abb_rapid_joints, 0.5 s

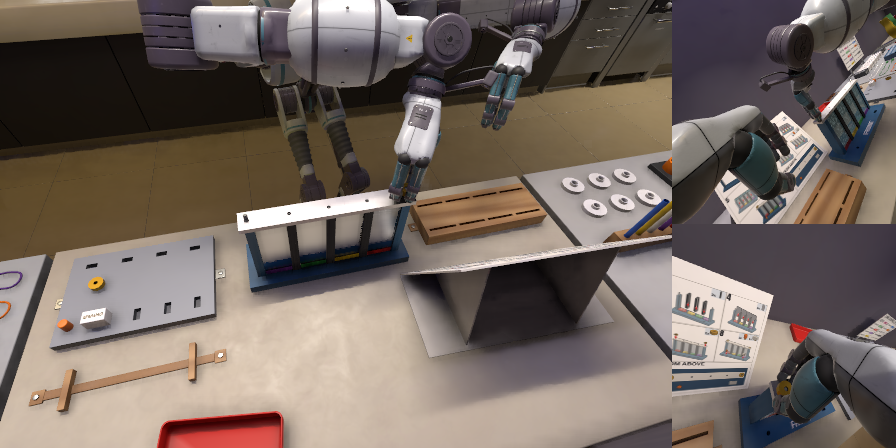R joints -25 146 77 105 79 -104 112, 759 -124 198, 3 -2 -100, 68 -74 3, 23, tips 22 35 153, 30 78 155, 6 78 155. L joints 145 67 -89 125 88 -39 21, 681 124 244, 32 -32 -89, -62 64 -45, 31, tips 21 -32 153, 30 -83 155, 6 -84 155. Torso joints 284. Camera 1135 -459 669, -57 27 -78, 41 91 2
T_ROB_R: MoveAbsJ [-24.6,146.5,76.9,105.3,78.7,-103.7,112.4], vmax, fine, tool0;
T_ROB_R: g_MoveTo 23.2;
T_ROB_R: Set_thumb [21.7,34.5,152.7];
T_ROB_R: Set_index [30.3,78.0,155.2];
T_ROB_R: Set_middle [5.6,78.3,155.0];
T_ROB_L: MoveAbsJ [145.4,67.1,-89.2,124.7,87.7,-39.2,20.9], vmax, fine, tool0;
T_ROB_L: g_MoveTo 31.0;
T_ROB_L: Set_thumb [21.2,-32.0,153.1];
T_ROB_L: Set_index [30.1,-83.2,154.5];
T_ROB_L: Set_middle [5.9,-83.7,154.7];
Set_torso [283.6];

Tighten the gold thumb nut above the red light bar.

T_ROB_R: MoveAbsJ [-24.7,146.6,76.9,105.3,78.8,-103.7,112.4], vmax, fine, tool0;
T_ROB_R: g_MoveTo 43.3;
T_ROB_R: Set_thumb [22.2,25.9,153.7];
T_ROB_R: Set_index [30.3,89.8,154.7];
T_ROB_R: Set_middle [6.7,91.1,154.6];
T_ROB_L: Set_thumb [21.4,-31.9,153.2];
T_ROB_L: Set_index [30.1,-83.3,154.5];
T_ROB_L: Set_middle [5.9,-83.5,154.7];
